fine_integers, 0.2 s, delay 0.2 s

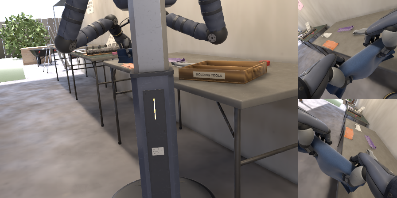R 412 -14 933, -2 21 -98, 99 11 0, 17, tips 17 33 123, 21 66 125, 4 64 124, -12 62 122, -27 63 109. L 421 110 934, -5 -20 -98, -97 24 0, 21, tips 16 -30 124, 21 -67 126, 4 -64 125, -13 -61 122, -27 -62 110. Base. Camera -1205 8 1086, 97 1 -25, -1 -100 -8
41164,-1365,93342,-19893,-22153,-2074,1724,1685,3278,12332,2129,6640,12501,362,6365,12441,-1247,6167,12210,-2750,6289,10905,42109,10995,93368,18348,-23336,1935,2096,1560,-2972,12427,2100,-6741,12575,410,-6395,12518,-1272,-6129,12238,-2720,-6177,10959,0,0,0

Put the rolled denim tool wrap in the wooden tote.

41143,-1394,93430,-19856,-22175,-2116,278,1694,4761,11848,2082,5590,12229,372,6109,12353,-1238,6059,12179,-2743,6283,10906,42062,11022,93467,18324,-23336,1930,652,1664,-4943,11832,2045,-5454,12281,427,-6005,12394,-1250,-6041,12153,-2713,-6248,10958,0,0,-331
